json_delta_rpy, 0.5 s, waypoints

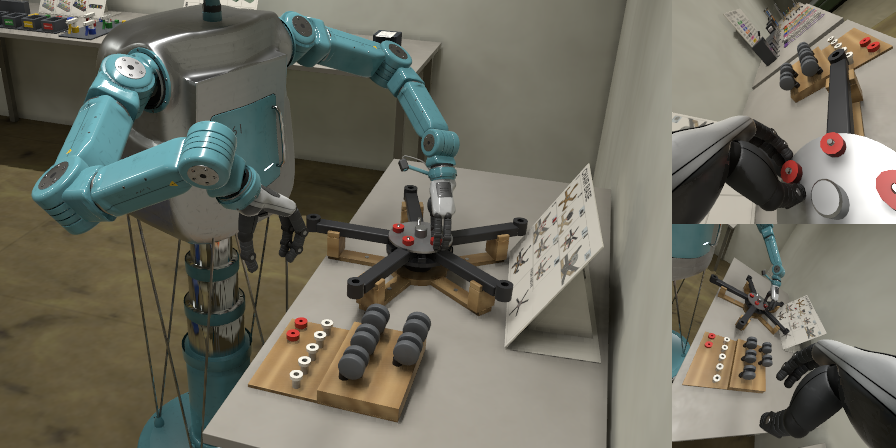R 473 -344 369, 0 0 -100, 26 97 0, 46, tips 15 16 125, 23 77 125, 6 77 126. L 428 303 108, 0 0 -100, -67 74 0, 36, tips 15 -22 125, 24 -72 125, 6 -72 125. Base. Camera 1126 -1109 941, -51 73 -46, 81 58 2

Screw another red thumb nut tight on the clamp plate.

{"right": {"position": {"x": -0.2, "y": -0.1, "z": 0.1}, "thumb": {"thumb_x": 0.1, "thumb_y": 0.1, "thumb_z": 0.0}, "index": {"index_x": -0.1, "index_y": 0.1, "index_z": -0.1}}, "left": {"position": {"x": 0.9, "y": -1.8, "z": 2.0}, "rotation": {"roll": 0.2, "pitch": -0.5, "yaw": 7.0}, "thumb": {"thumb_x": 0.1, "thumb_y": 0.4, "thumb_z": 0.1}, "index": {"index_x": 0.0, "index_y": -0.6, "index_z": 0.0}, "middle": {"middle_x": 0.0, "middle_y": 0.1, "middle_z": 0.1}}}
